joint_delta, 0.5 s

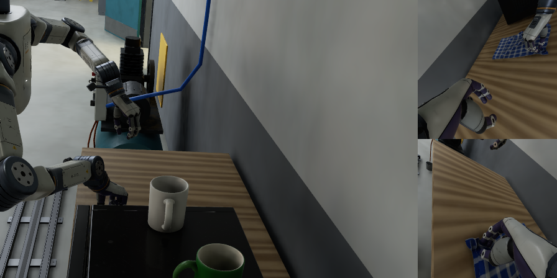R joints 22 56 -66 119 28 -42 24, 382 -151 18, 1 0 -100, 71 71 0, 9, tips 14 33 125, 24 56 126, 6 57 125, -10 40 66, -21 39 59. L joints 66 65 -90 128 47 -46 34, 434 172 154, 0 0 -100, -76 65 0, 32, tips 15 -23 124, 24 -70 125, 6 -70 125, -10 -40 66, -22 -39 59. Torso joints 834. Base. Camera 337 -1546 860, 21 90 -38, 98 -18 12

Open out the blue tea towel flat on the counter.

R498501499499499501500492t501511499i499490498m500490500r500500500l500500500 L500500500500501499500500t500500500i500501500m500501500r500500500l500500501 B500500500
